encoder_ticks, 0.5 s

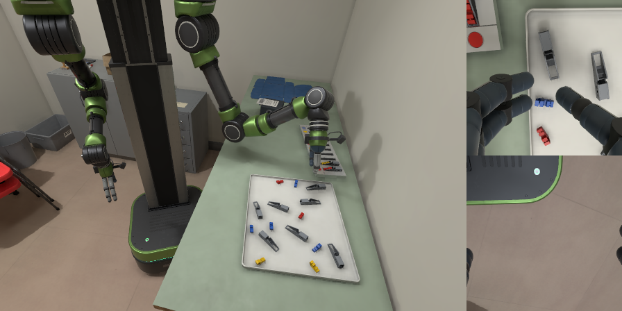R joints -4 -46 121 0 -106 -2, 116 -214 652, 15 3 -99, 98 9 15, 126, tips 0 -75 146, 12 74 147, -12 74 147. L joints 50 21 109 37 -107 118, 451 572 929, 5 16 -99, 89 -46 -3, 20, tips 0 19 146, 12 -18 147, -12 -18 147. Torso joints 557. Base. Camera 1002 104 1476, -76 22 -62, 25 97 3
2005,1519,3420,2050,848,2028,126,0,-75,146,12,74,147,-12,74,147,2612,2285,3286,2471,833,3392,20,0,19,146,12,-18,147,-12,-18,147,557,0,0,2048

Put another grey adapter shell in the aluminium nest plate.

2005,1519,3420,2051,848,2028,126,0,-75,146,12,74,147,-12,74,147,2420,2273,3232,2473,827,3439,20,0,20,146,12,-18,147,-12,-18,147,557,0,0,2048
